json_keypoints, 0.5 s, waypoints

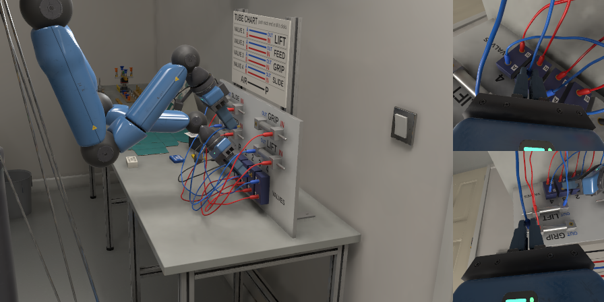R 545 -169 346, 57 0 -82, 0 100 0, 11. L 657 3 125, 57 -43 -69, 0 85 -53, 10. Base. Camera 29 -1515 734, 34 89 -31, 94 -35 2
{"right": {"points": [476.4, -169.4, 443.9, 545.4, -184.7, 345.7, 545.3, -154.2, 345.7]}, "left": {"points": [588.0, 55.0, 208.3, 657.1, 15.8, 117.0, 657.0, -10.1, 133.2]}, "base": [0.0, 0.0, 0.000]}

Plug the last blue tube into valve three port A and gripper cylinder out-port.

{"right": {"points": [476.4, -169.7, 444.0, 545.3, -179.9, 345.8, 545.2, -159.5, 345.7]}, "left": {"points": [607.6, 54.7, 208.0, 678.1, 11.6, 120.4, 677.9, -5.8, 131.2]}, "base": [-0.4, 0.0, 0.000]}
